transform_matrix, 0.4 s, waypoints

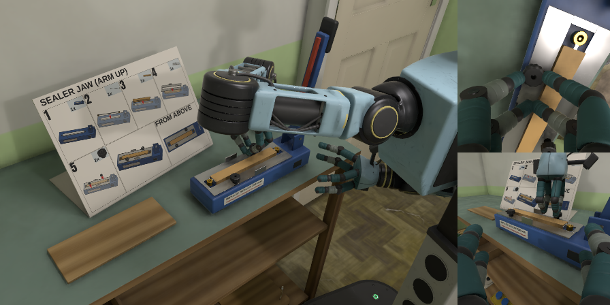R 205 196 93, 56 83 -2, 83 -56 1, 112, tips 19 -66 131, 19 66 131, -19 66 131, -19 -66 131. L 349 325 84, 0 0 -100, -83 -55 0, 17, tips 20 16 130, 19 -17 131, -19 -6 127, -19 4 127. Base. Camera -430 750 757, 71 -33 -62, -39 -92 4
right matrix: 0.004 0.831 0.557 0.205 0.016 -0.557 0.830 0.196 1.000 0.006 -0.015 0.093; gripper: 0.112; thumb: 0.019 -0.066 0.131; index: 0.019 0.066 0.131; middle: -0.019 0.066 0.131; ring: -0.019 -0.066 0.131
left matrix: 0.551 -0.835 0.003 0.349 -0.835 -0.551 -0.002 0.325 0.004 -0.002 -1.000 0.084; gripper: 0.017; thumb: 0.020 0.016 0.130; index: 0.019 -0.017 0.131; middle: -0.019 -0.006 0.127; ring: -0.019 0.004 0.127
base: 0.000 0.000 0.000

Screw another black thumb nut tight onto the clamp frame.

right matrix: 0.002 0.831 0.557 0.206 0.016 -0.557 0.831 0.196 1.000 0.007 -0.015 0.092
left matrix: 0.416 -0.909 -0.001 0.351 -0.909 -0.416 -0.003 0.326 0.003 0.002 -1.000 0.084; gripper: 0.002; thumb: 0.018 -0.007 0.120; index: 0.018 0.017 0.111; middle: -0.019 0.014 0.114; ring: -0.019 -0.017 0.114
